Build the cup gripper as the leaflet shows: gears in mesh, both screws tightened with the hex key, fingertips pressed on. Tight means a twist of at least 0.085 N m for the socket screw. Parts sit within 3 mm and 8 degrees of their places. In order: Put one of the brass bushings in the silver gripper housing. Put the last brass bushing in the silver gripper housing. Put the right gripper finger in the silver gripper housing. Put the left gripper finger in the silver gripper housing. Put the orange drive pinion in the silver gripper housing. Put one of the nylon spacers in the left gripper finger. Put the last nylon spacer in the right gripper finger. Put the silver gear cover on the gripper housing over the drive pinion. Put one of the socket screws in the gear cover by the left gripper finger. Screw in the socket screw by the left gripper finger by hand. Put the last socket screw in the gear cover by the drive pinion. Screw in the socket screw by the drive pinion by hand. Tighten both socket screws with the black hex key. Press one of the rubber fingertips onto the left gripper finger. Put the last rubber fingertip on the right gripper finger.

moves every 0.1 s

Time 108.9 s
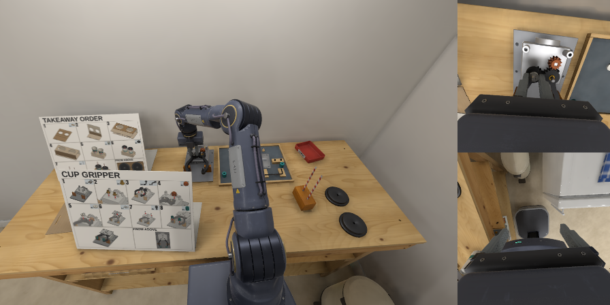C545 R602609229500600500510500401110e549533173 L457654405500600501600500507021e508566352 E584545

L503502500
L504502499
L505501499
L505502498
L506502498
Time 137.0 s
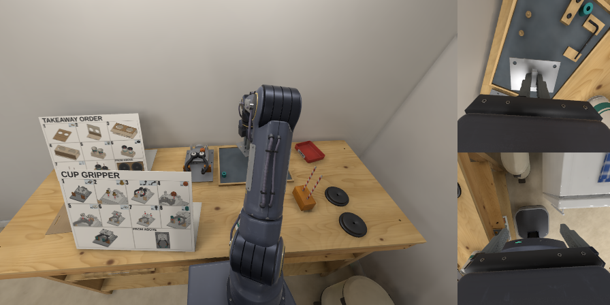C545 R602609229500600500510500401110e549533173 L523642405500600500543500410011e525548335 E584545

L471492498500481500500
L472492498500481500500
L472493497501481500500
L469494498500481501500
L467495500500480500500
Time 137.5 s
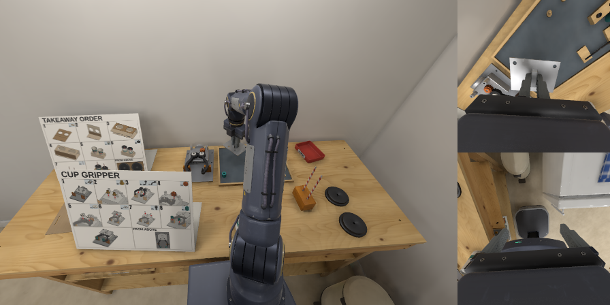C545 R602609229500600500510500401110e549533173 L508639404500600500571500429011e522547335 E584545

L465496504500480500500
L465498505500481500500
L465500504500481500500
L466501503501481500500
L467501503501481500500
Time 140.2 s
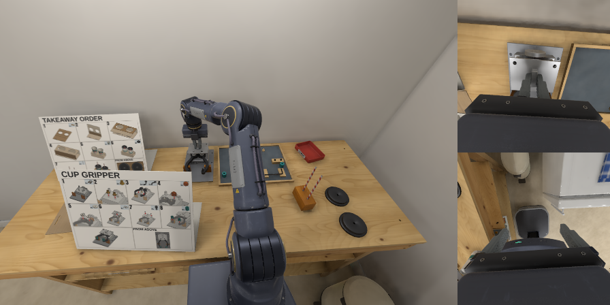C545 R602609229500600500510500401110e549533173 L462649412499600500600501504011e509567353 E584545

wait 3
L499499498
hold
L499500498
hold
L500501498
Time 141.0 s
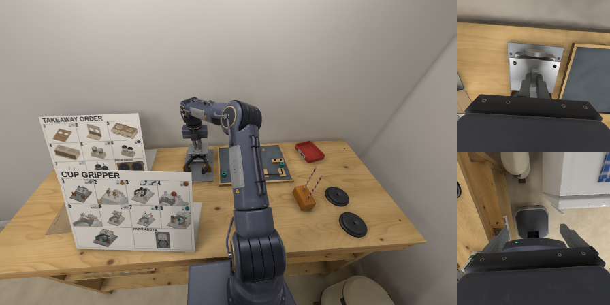C545 R602609229500600500510500401110e549533173 L461650411499600500600501504011e509567353 E584545

hold
L500500499
L500500499
L500501499
L500501499
L500502499
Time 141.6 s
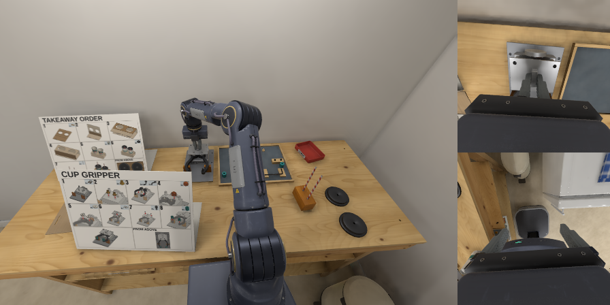C545 R602609229500600500510500401110e549533173 L462651411499600500600501504011e509568353 E584545

L500503499
L499503499
L500499499
hold
hold
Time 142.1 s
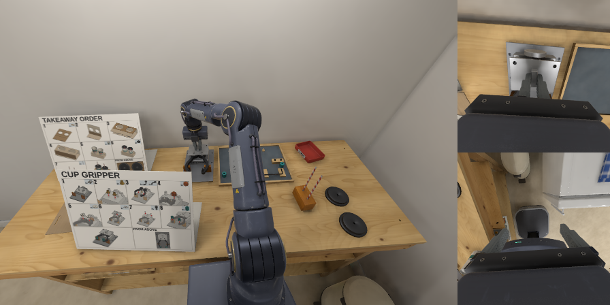C545 R602609229500600500510500401110e549533173 L462651411499600500600501504011e509568353 E584545

hold
hold
hold
L500499499500500500514
L499499499500500500509
hold
hold
L500499499
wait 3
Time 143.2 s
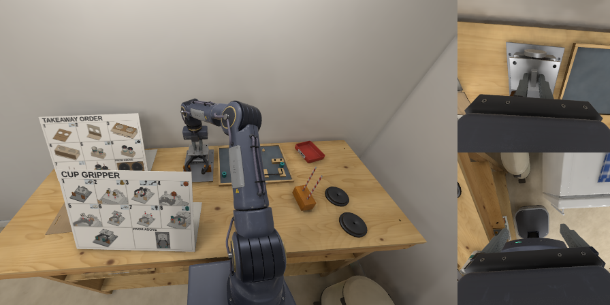C545 R602609229500600500510500401110e549533173 L462651411499600500600501504020e509568353 E584545

L500495498
L500489498500500500503
L502479499
L507473499
L520479498500500499495
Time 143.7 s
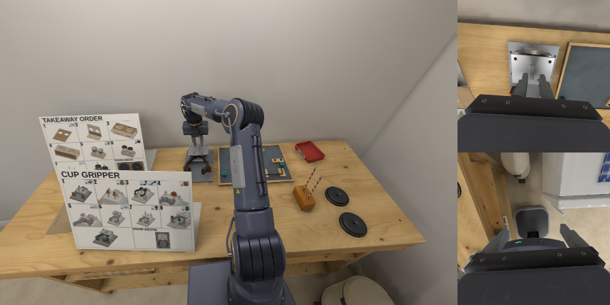C545 R602609229500600500510500401110e549533173 L464643411499600500600501504023e509565351 E584545

L534489496
L542496497500499500500
L544498498500499500505
L546499498
L546499497
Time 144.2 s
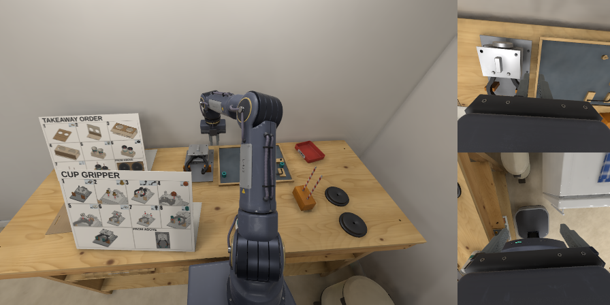C545 R602609229500600500510500401110e549533173 L485642410500600500600500505018e519557345 E584545

L548499497500499500500
L548499497
L546499496
L542498495
L542499494500499499500
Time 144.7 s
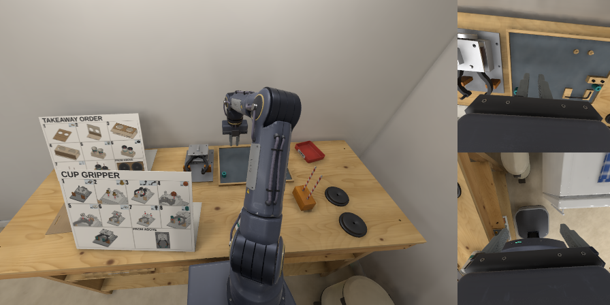C545 R602609229500600500510500401110e549533173 L507642409500600500600500506018e527552339 E584545

L545499493
L544498495
L544499496500499500500
L546503496
L546508494
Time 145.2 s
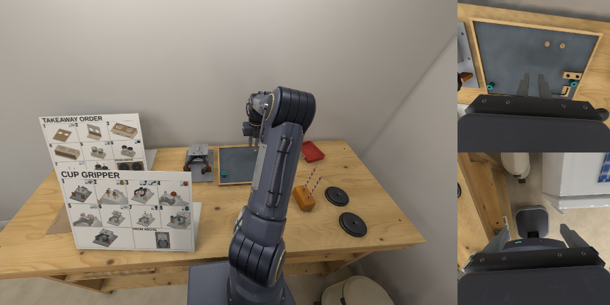C545 R602609229500600500510500401110e549533173 L533643407500600500600500508018e533550336 E584545

L547512492
L544514492
L543515492
L539515493
L531519495
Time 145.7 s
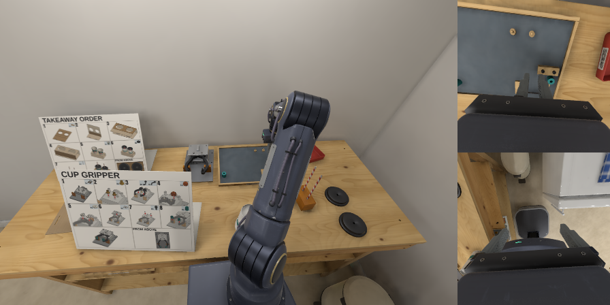C545 R602609229500600500510500401110e549533173 L554650403500600500600500507018e541553336 E584545

L522523498
L511519499
L505512499
L501505499
L500501499
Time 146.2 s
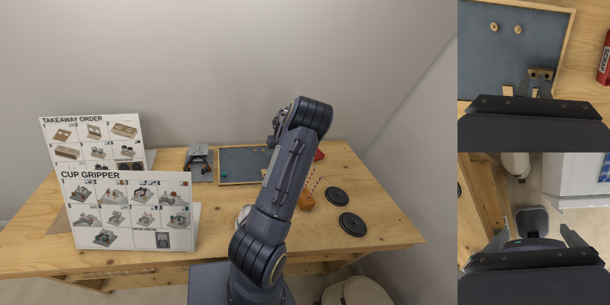C545 R602609229500600500510500401110e549533173 L559658403500600500600500508018e546557338 E584545

hold
hold
hold
L499499499
hold
L498499499
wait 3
L499499499
L499501498
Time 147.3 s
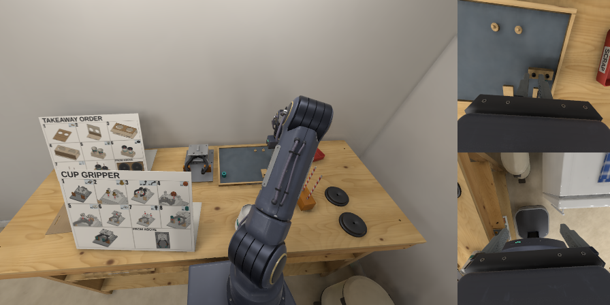C545 R602609229500600500510500401110e549533173 L559658403500600500600500507018e546557338 E584545

L498503498
L498504498
L498504498
L499505498
L499505498
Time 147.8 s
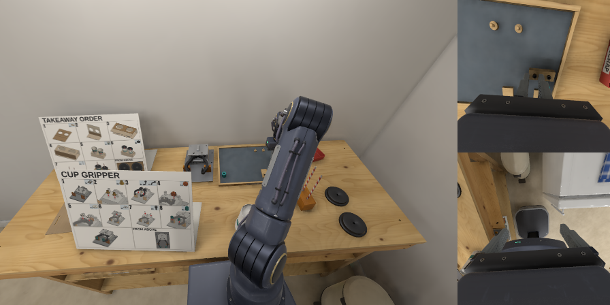C545 R602609229500600500510500401110e549533173 L559661403500600500600500507018e546558339 E584545

L499504499
L499503499
hold
L499501499
L499500499
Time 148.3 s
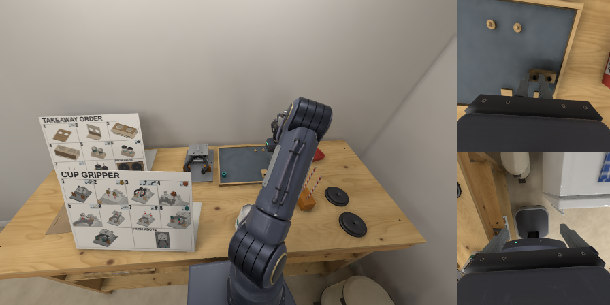C545 R602609229500600500510500401110e549533173 L559662403500600500600500507018e546558339 E584545

hold
hold
L500500498
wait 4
L500499499
hold
hold
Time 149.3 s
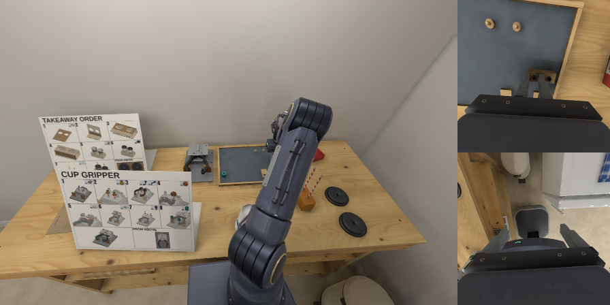C545 R602609229500600500510500401110e549533173 L559663402500600500600500507018e547559339 E584545

hold
L500499499500500500482
hold
hold
hold
hold
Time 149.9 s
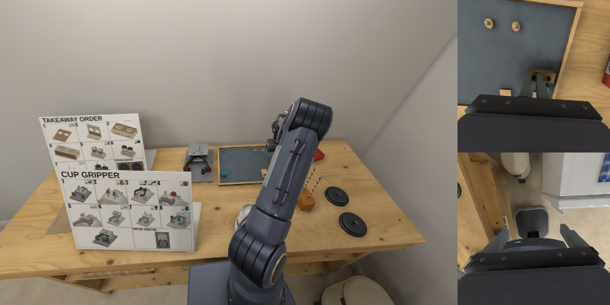C545 R602609229500600500510500401110e549533173 L559663402500600500600500507009e547559339 E584545

hold
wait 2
L499494500
L499488500
L498477500
L495468499
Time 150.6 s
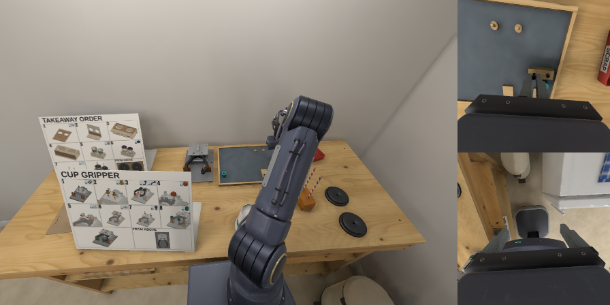C545 R602609229500600500510500401110e549533173 L559657403500600500600500507009e546557338 E584545

L489461498
L481463497
L469473500500499500500
L458485503500497500500
L453493505499496500500
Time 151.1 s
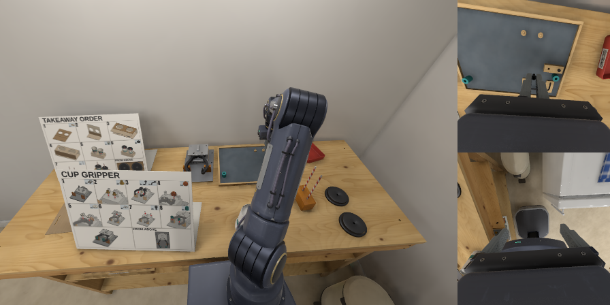C545 R602609229500600500510500401110e549533173 L547644403500600501600500509009e538549334 E584545

L451496506500496500500
L452497506500496500500
L452498506500496500500
L452497507500497500500
L450495507500497500500
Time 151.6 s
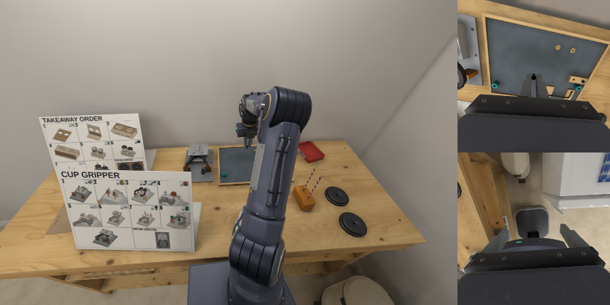C545 R602609229500600500510500401110e549533173 L520642407500600500599500516009e531550336 E584545

L451493507501496500500
L452492508501496500500
L453493508500496500500
L453494507500496500500
L453496504500496500500
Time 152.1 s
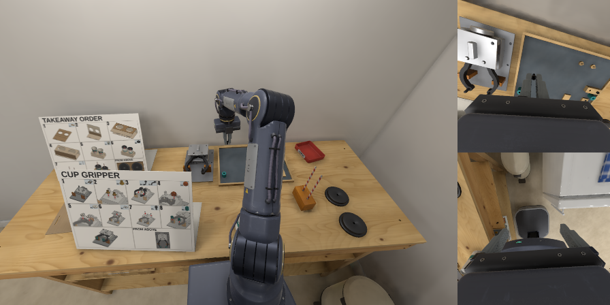C545 R602609229500600500510500401110e549533173 L499640411501600500597499523009e524554342 E584545

L454496503500496500500
L454497505500496501500
L454498509501495501500
L455500510501494500500
L453502510500493500500
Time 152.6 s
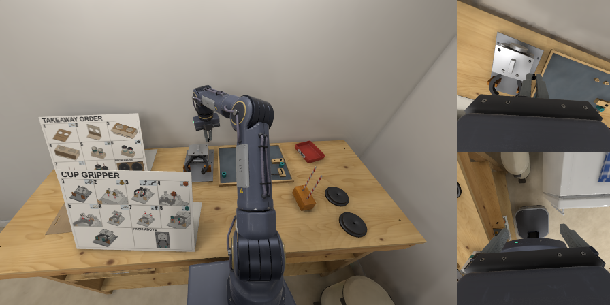C545 R602609229500600500510500401110e549533173 L475639415500600500595500531009e515562350 E584545

L454503509500493500500
L455505508501493500500
L460509505501494500500
L469513502
L479513499
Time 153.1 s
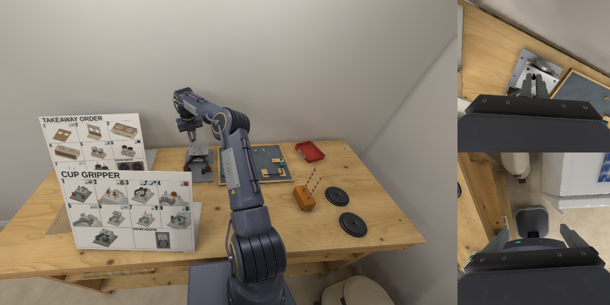C545 R602609229500600500510500401110e549533173 L454644419500600500592500540009e501575356 E584545

L486510499
hold
L498501499
hold
L500499499500499500500
L500499499
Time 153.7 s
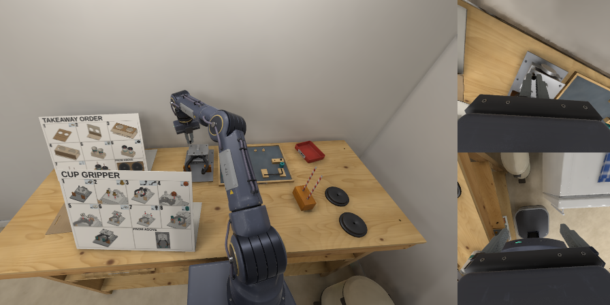C545 R602609229500600500510500401110e549533173 L451646419500600500591500541009e499577357 E584545

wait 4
L501499499
hold
hold
hold
L500501498
